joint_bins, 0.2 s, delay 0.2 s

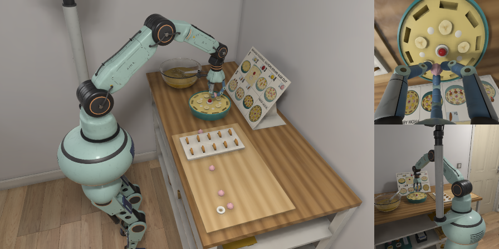R joints -17 45 75 -2 56 -28, 580 181 111, 0 -1 -100, 69 73 -1, 22, tips 0 -19 146, 16 9 146, -17 10 146. Torso joints 320. Base. Camera 104 -980 921, 21 74 -63, 96 -27 0

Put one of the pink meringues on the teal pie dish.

124 136 116 128 132 126 13 128 128 128 128 128 128 128 128 128 128 128 128 128
